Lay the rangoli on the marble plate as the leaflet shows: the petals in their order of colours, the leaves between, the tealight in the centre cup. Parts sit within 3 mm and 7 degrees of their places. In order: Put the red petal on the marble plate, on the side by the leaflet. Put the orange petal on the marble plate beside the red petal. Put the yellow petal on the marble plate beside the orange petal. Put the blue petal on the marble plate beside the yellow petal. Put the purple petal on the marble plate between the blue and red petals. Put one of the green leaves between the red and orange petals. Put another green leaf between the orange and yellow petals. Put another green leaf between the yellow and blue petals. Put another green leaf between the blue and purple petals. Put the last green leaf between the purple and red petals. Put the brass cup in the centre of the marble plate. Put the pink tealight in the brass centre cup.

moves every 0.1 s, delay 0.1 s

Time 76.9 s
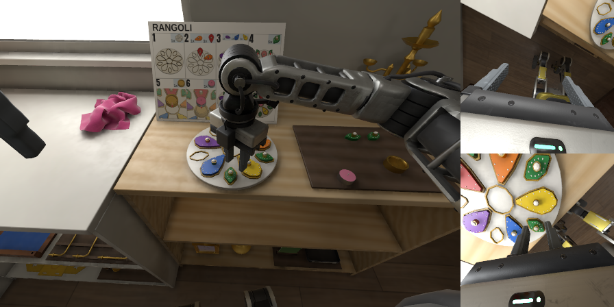C546 R506582320499600500574500433032e577539310 L435533278500600500598500518110e378505242 E490546

R552496522
R558500523500500499500
R558500522
R559500522
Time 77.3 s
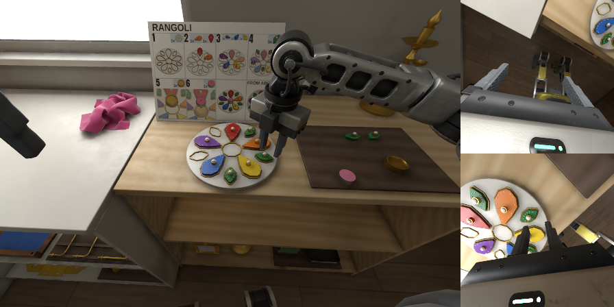C546 R531581330500600500574500433032e595538301 L435533278500600500598500518110e378505242 E490546

R561501523
R560502524
R558502524
R557502523
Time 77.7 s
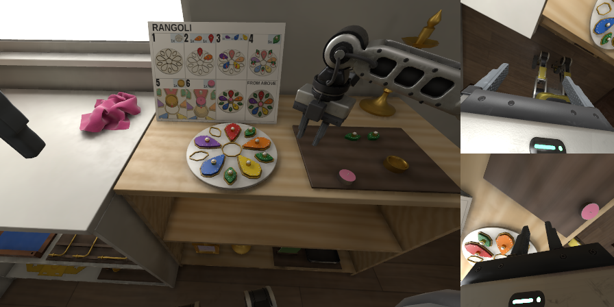C546 R554581339500600500574500433032e606537293 L435533278500600500598500518110e378505242 E490546

R557503522
R558505522
R557506522
R549506519
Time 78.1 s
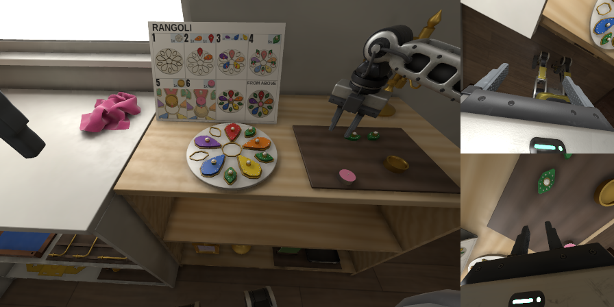C546 R580583349500600499574500433032e612536286 L435533278500600500598500518110e378505242 E490546

R539506515
R524504510
R511502505
R503500502
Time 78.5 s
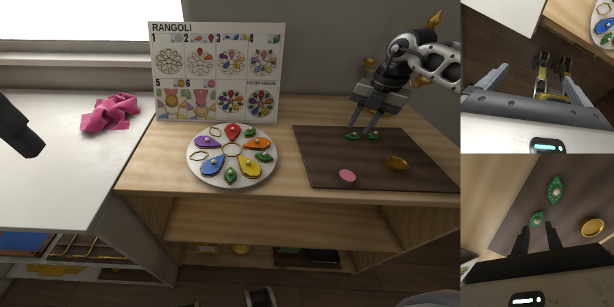C546 R594585355500600499574500433032e613536285 L435533278500600500598500518110e378505242 E490546

hold
hold
R500504501
R500509502
R500512501
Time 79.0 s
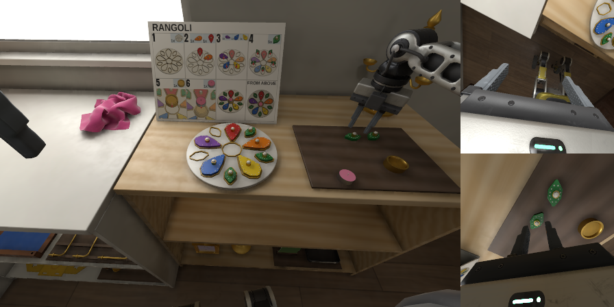C546 R595586355500600500574500433032e612537286 L435533278500600500598500518110e378505242 E490546

R499513501
R500511501
R500507500
R500503500
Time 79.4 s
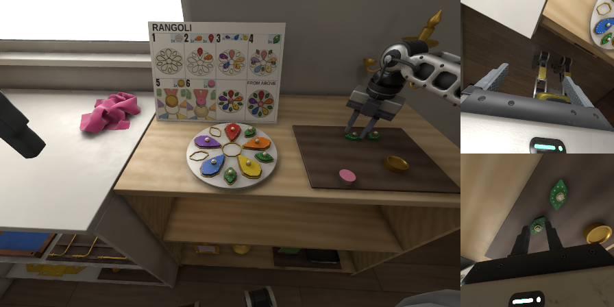C546 R595591356500600500574500433032e612538286 L435533278500600500598500518110e378505242 E490546

hold
hold
R500500500500500500468
hold
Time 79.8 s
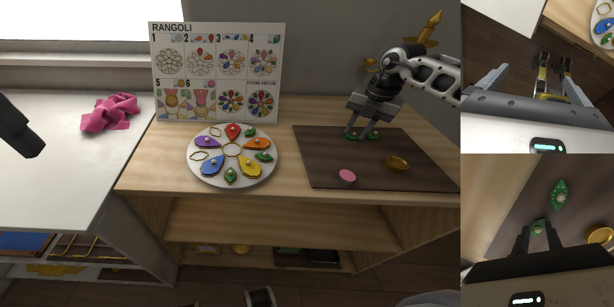C546 R595592356500600500574500433032e612538286 L435533278500600500598500518110e378505242 E490546

hold
hold
hold
hold
R500492500
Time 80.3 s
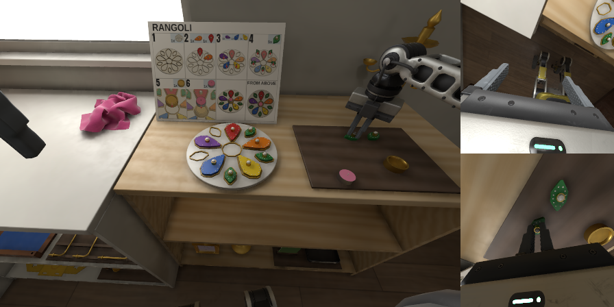C546 R595592356500600500574500433012e612538286 L435533278500600500598500518110e378505242 E490546

R500485500
R500482500
R500483500
R500489500
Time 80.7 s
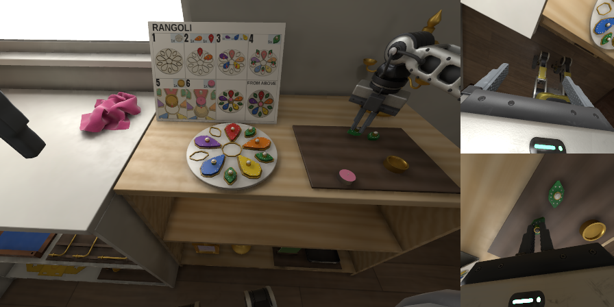C546 R595585356500600500574500433012e612537286 L435533278500600500598500518110e378505242 E490546

R500497500
hold
hold
R496499500
R490498499500499500500
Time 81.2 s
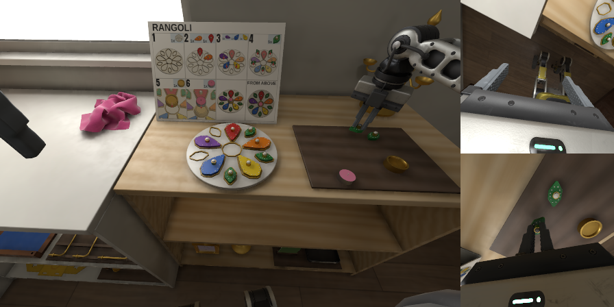C546 R594583356500600500574500433012e612536286 L435533278500600500598500518110e378505242 E490546

R476495496500498500500e499497501
R462493493500498500500e497495504
R449493491500497500500e493499508
R440495490500496501500
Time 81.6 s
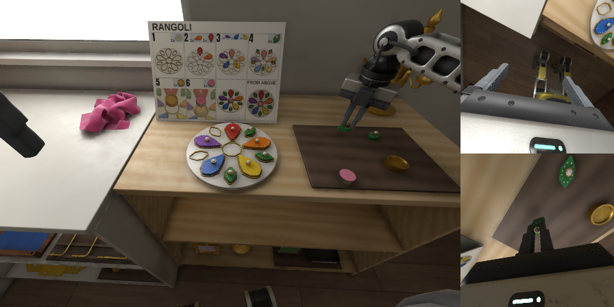C546 R579581353500600500576500436012e610535289 L435533278500600500598500518110e378504242 E490546

R435498490499496501500
R434499489499496500500
R434501487500496500500
R435501487500496501500
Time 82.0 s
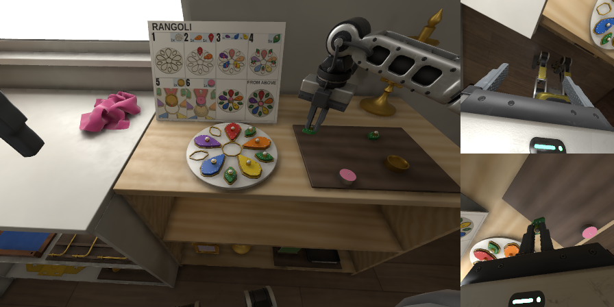C546 R549580348500600500580500440012e600536298 L435533278500600500598500518110e378504242 E490546

R435501487500495501500
R435500488500495500500
R435499488500496500500
R434499487500496501500
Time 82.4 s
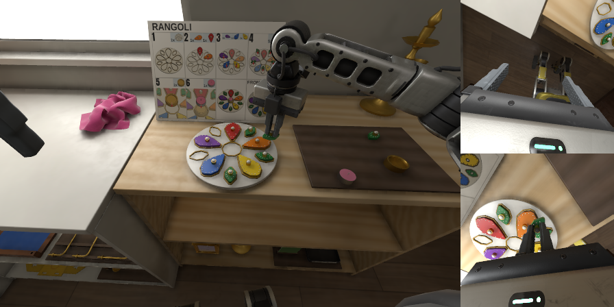C546 R524580343500600500584499446012e588537306 L435533278500600500598500518110e378504242 E490546

R434499487500496501500
R435500488500496500500
R439502489501496500500
R444504490501496501500
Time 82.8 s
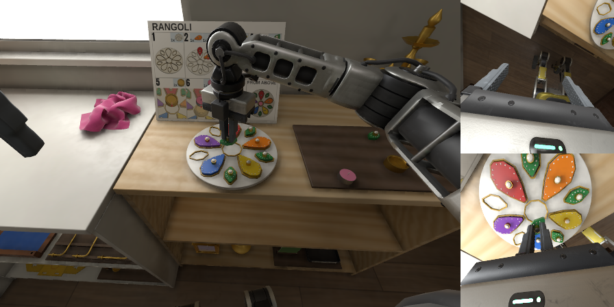C546 R492580337501600500587499451012e559537314 L435533278500600500598500518110e378504242 E490546

R458508492500497501500
R472511496
R486512499
R495511500
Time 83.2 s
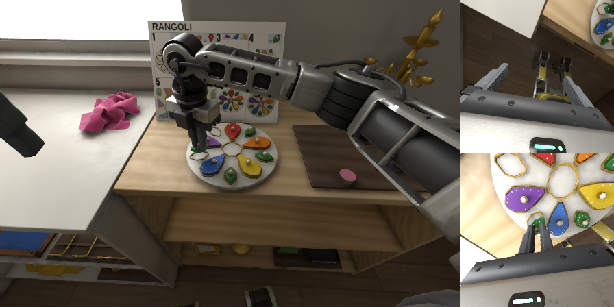C546 R479584334500600500589500454012e548538314 L435533278500600500598500518110e378504242 E490546

R499508501500499500500
R500504501
R500502501
R500502500
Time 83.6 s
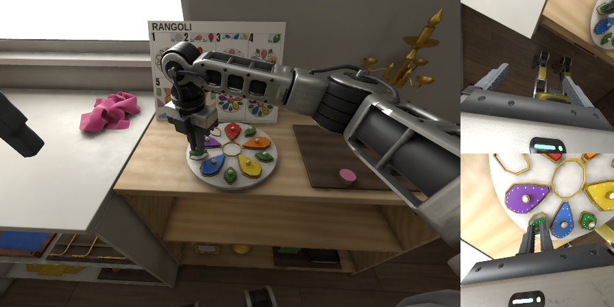C546 R478587335500600500589500455012e546539313 L435533278500600500598500518110e378504242 E490546

R500501500
R500501501
R500500501
hold
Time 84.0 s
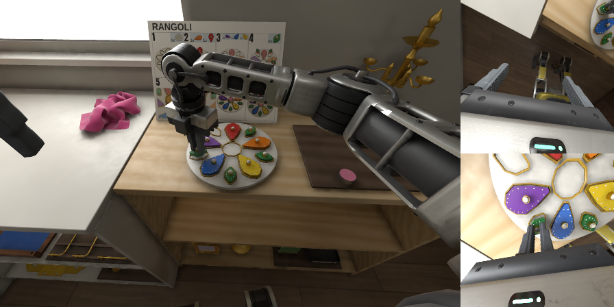C546 R478587335500600500589500454012e546540313 L435533278500600500598500518110e378504242 E490546

hold
R500503500
R500506500
R500507500
R499506500500501500520
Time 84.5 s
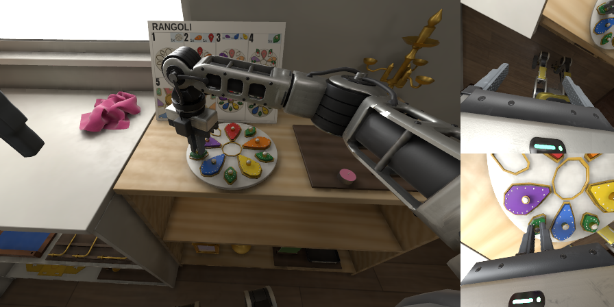C546 R478589335500600500589500455012e546541313 L435533278500600500598500518110e378504242 E490546

hold
R500501500
hold
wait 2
R500498500
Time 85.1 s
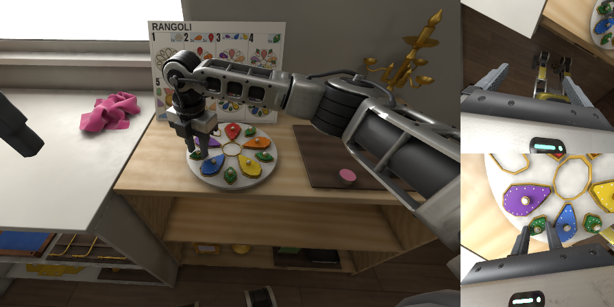C546 R478590335500600500589500454032e546541313 L435533278500600500598500518110e378504242 E490546

R500494500
R502486501
R505480501500501500500
R516481503500505500500
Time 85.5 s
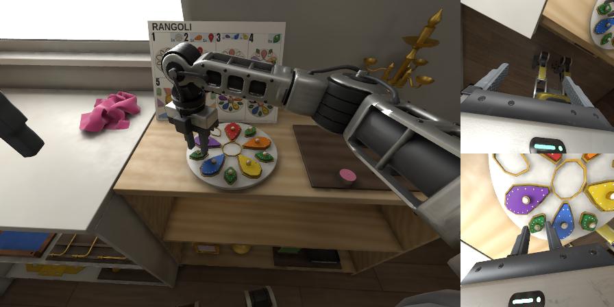C546 R478586335500600500589500454032e546539313 L435533278500600500598500518110e378504242 E490546

R528486504500510500500
R544492508500515500500
R556497510500518500500
R562500510500520500500
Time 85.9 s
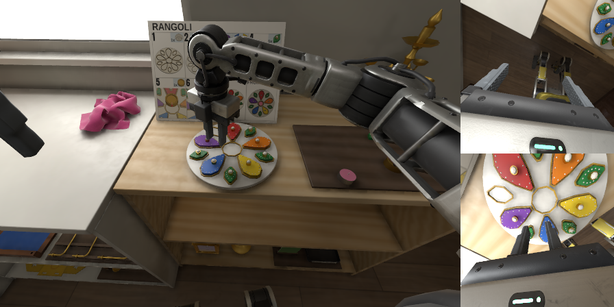C546 R494581338500600500579500438032e558537314 L435533278500600500598500518110e378504242 E490546

R564500509500521500500
R565499509499521500500
R566499510499521500500
R566499512500521499500
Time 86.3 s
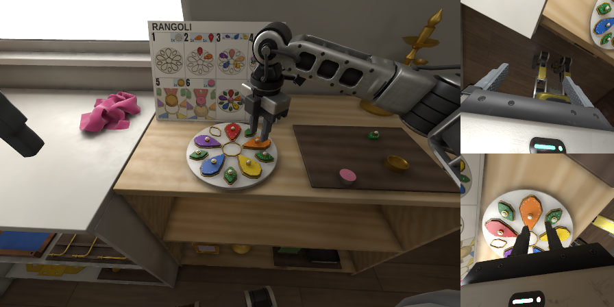C546 R526580343499600500552500414032e587538306 L435533278500600500598500518110e378504242 E490546

R566500512500521499500
R564500510500521500500
R563500509500521500500
R563500509500521499500
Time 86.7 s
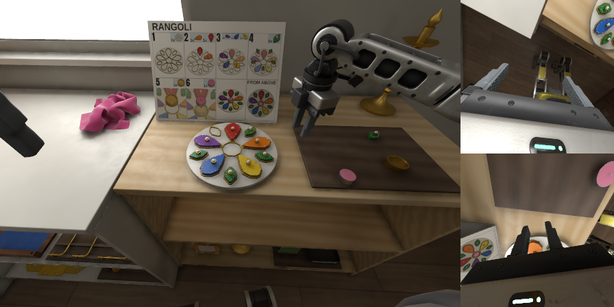C546 R555580347499600500521500402032e603537295 L435533278500600500598500518110e378504242 E490546

R564501509500521499500
R564502510500521500500
R564503510500521500500
R564504510500521500500
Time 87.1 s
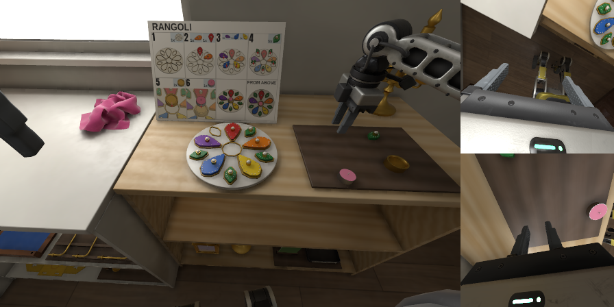C546 R583581352499600500489500401032e612536286 L435533278500600500598500518110e378504242 E490546

R563504511500520499500
R555505510500518499500
R543506508500514500500
R527505506500508500500
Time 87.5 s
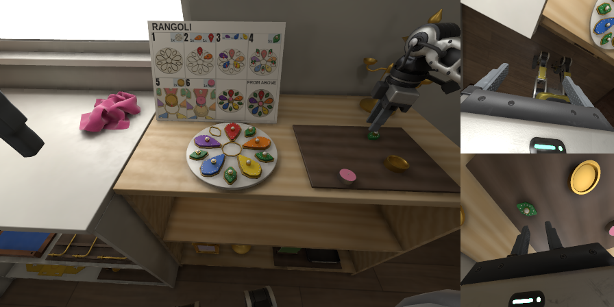C546 R605583355499600500464499407032e613536284 L435533278500600500598500518110e378504242 E490546

R514503504500504499500
R505501502
hold
hold
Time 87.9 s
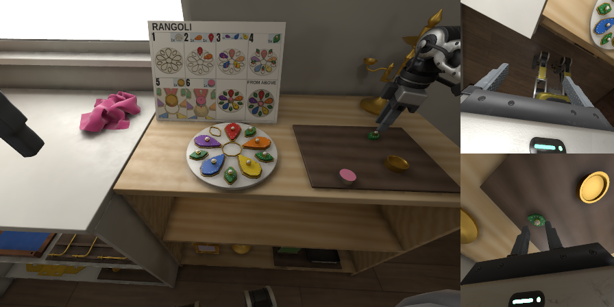C546 R611584357500600500459499409032e613536285 L435533278500600500598500518110e378504242 E490546

R501504500
R502509499
R502513499
R501514500
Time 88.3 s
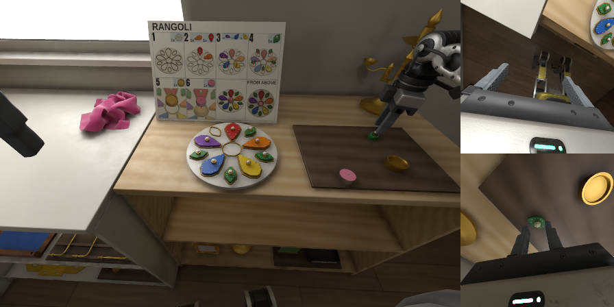C546 R612587356500600500459500409032e613536285 L435533278500600500598500518110e378504242 E490546

R500511500
R500507499
hold
hold
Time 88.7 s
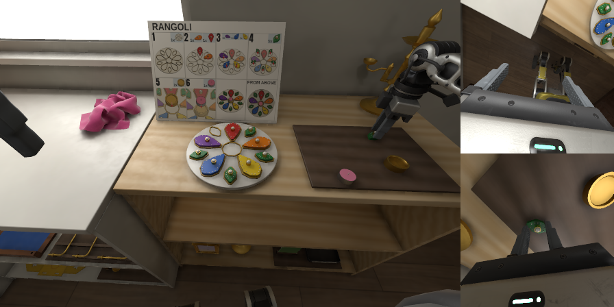C546 R612591356500600500459500409032e613538284 L435533278500600500598500518110e378504242 E490546

R499500500501500500468
hold
R500500500
hold
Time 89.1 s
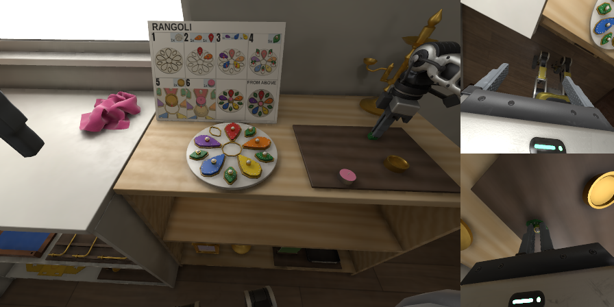C546 R612591356500600500459500409012e614538284 L435533278500600500598500518110e378504242 E490546

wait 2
R500493500
R500485500
R500482500
R500484500
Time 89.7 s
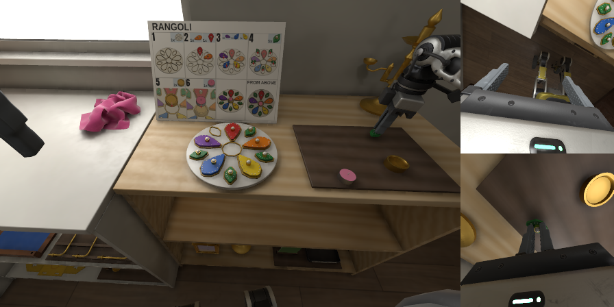C546 R612587356500600501459500409012e614537284 L435533278500600500598500518110e378504242 E490546

R501490500
R500496500
hold
hold
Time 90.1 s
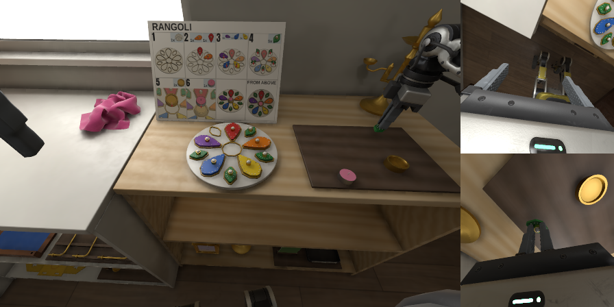C546 R612583356500600500459500409012e613536284 L435533278500600500598500518110e378504242 E490546

R497500500500499500500
R491499500500497500500
R477496499499492500500
R463494499499487500500e497496504
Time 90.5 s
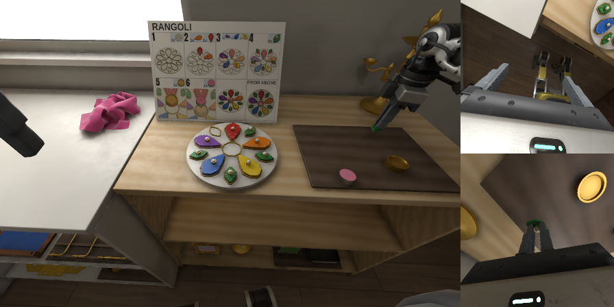C546 R609583356500600500462500407012e613536284 L435533278500600500598500518110e378504242 E490546

R451493500500483500500
R442494500500480500500
R437497500500478500500
R436499501500477501500
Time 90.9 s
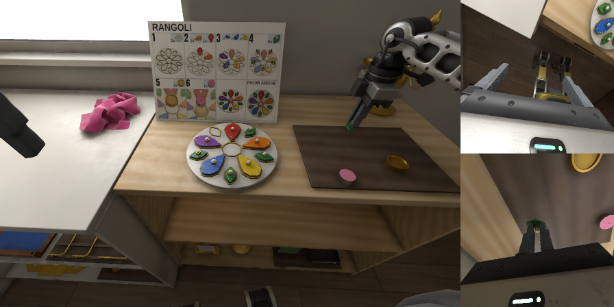C546 R582580356501600500494500400012e609536290 L435533278500600500598500518110e378504242 E490546

R437500500500477501500
R438501500500478500500
R439501501500478500500
R439500502500478501500
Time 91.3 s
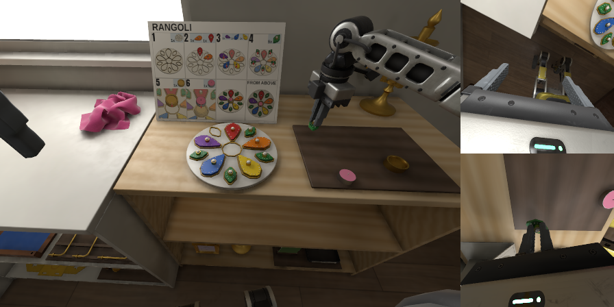C546 R555580356500600500529500404012e598537300 L435533278500600500598500518110e378504242 E490546

R438500503500477501500
R437500504500477500500
R437499504500478500500
R438498504500478500500
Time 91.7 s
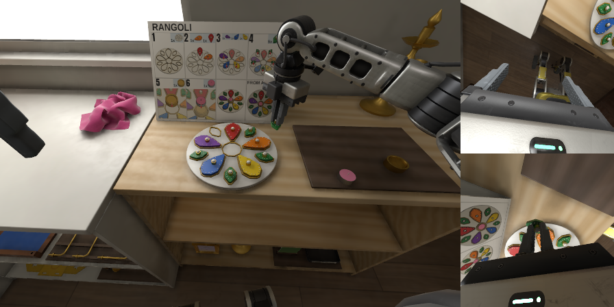C546 R530580357500600500556500417012e584537307 L435533278500600500598500518110e378504242 E490546

R439498504500478500500
R440499504501478500500
R443502504501479501500
R447505505500481501500
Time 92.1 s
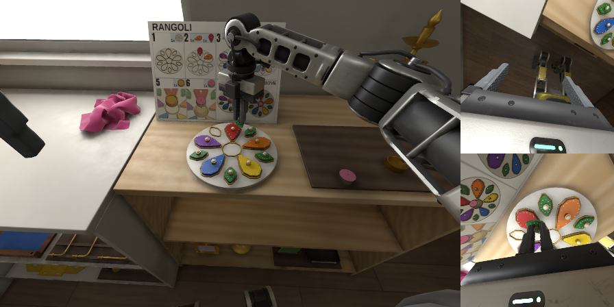C546 R500580359500600500583500444012e555535314 L435533278500600500598500518110e378504242 E490546

R460508504500485500500
R474512503501490500500
R488513503501495501500
R496511502
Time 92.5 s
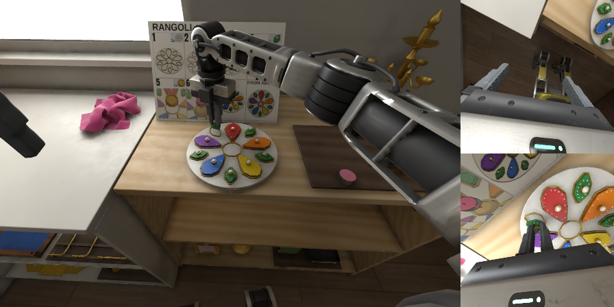C546 R488584361500600500591500459012e542534313 L435533278500600500598500518110e378504242 E490546

R500507501
R500504500
R500502500
R500502500
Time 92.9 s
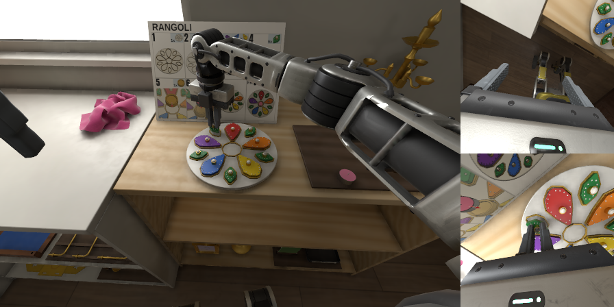C546 R487587361500600500591500459012e541536313 L435533278500600500598500518110e378504242 E490546

R500502500
R500502500
hold
hold
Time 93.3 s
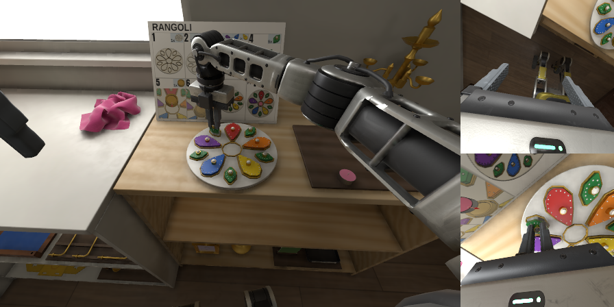C546 R487588361500600500591500459012e541536313 L435533278500600500598500518110e378504242 E490546

hold
R501503501
R502505501
R501506500
R500506500500500500520
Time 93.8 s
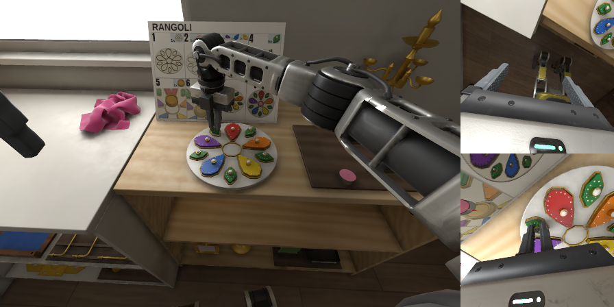C546 R488589361500600500591500459012e541537313 L435533278500600500598500518110e378504242 E490546

hold
hold
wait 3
R501497500
R501494500
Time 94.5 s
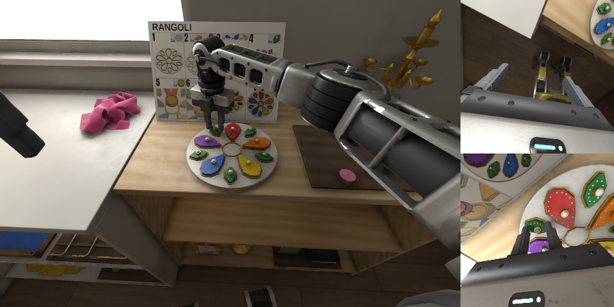C546 R488590361500600500591500459032e541538313 L435533278500600500598500518110e378504242 E490546

R502487500
R506481499
R517481496500501500500
R530485493500502500514
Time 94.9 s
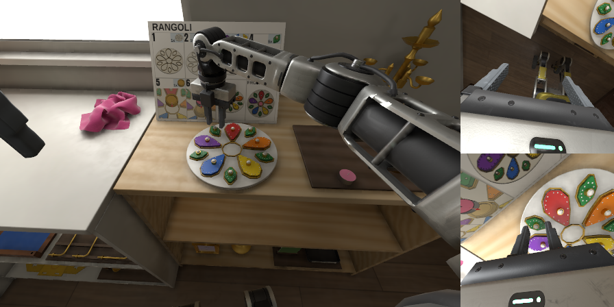C546 R490584361500600500591500459032e546535314 L435533278500600500598500518110e378504242 E490546

R546491489500502500500
R558497484500503500516
R564501481499503500500
R565502481499503500506
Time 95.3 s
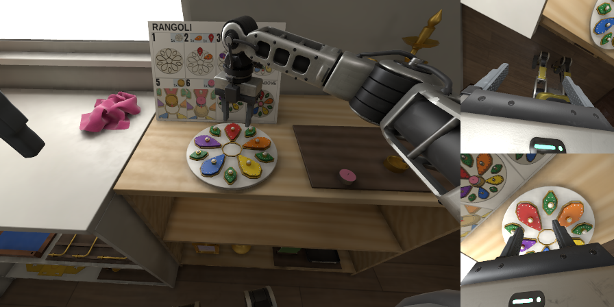C546 R511580355499600501589501455062e573536312 L435533278500600500598500518110e378504242 E490546

R566501480499503499500
R566500480499503499500
R567501480499504500500
R567501479499504500500
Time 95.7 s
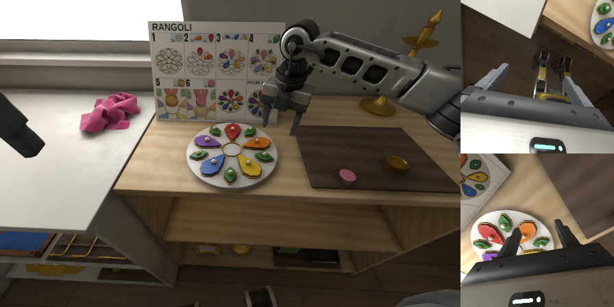C546 R540581347500600501587500451068e599537299 L435533278500600500598500518110e378504242 E490546

R566501480499503500500
R566501482499503500500
R567502483499503500500
R567504482499503499500
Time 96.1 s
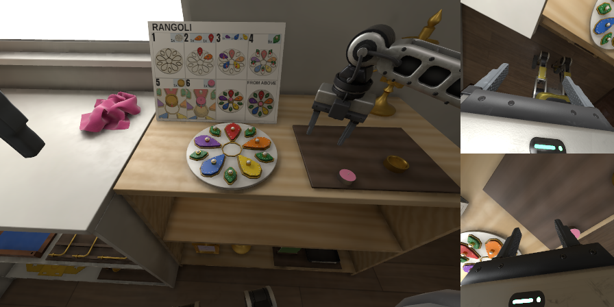C546 R570581338499600500584501446068e617535279 L435533278500600500598500518110e378505242 E490546

R566507482500503499500
R563508483500503500500
R555508484500503500500
R545507486500503499500
